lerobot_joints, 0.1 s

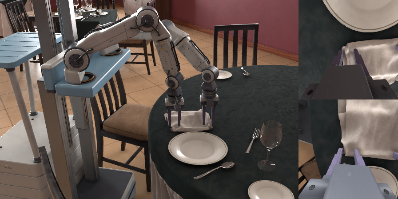R joints -16 58 107 30 17 -117, 663 -37 39, -3 14 -99, 97 25 0, 32. L joints -18 75 58 2 46 -60, 820 5 39, 1 -3 -100, -97 -24 0, 30. Torso joints 766. Camera 914 -1396 839, -24 87 -44, 97 25 -4
{"right_j1.pos": -16.2, "right_j2.pos": 57.6, "right_j3.pos": 107.3, "right_j4.pos": 30.1, "right_j5.pos": 16.8, "right_j6.pos": -117.1, "right_grip.pos": 40, "left_j1.pos": -17.8, "left_j2.pos": 75.2, "left_j3.pos": 57.9, "left_j4.pos": 2.2, "left_j5.pos": 45.8, "left_j6.pos": -59.9, "left_grip.pos": 37, "t1.pos": 765.8}

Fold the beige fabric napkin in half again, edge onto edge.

{"right_j1.pos": -17.4, "right_j2.pos": 54.0, "right_j3.pos": 108.7, "right_j4.pos": 26.9, "right_j5.pos": 18.7, "right_j6.pos": -112.6, "right_grip.pos": 45, "left_j1.pos": -17.1, "left_j2.pos": 71.3, "left_j3.pos": 61.6, "left_j4.pos": 2.0, "left_j5.pos": 46.3, "left_j6.pos": -55.7, "left_grip.pos": 47, "t1.pos": 765.7}
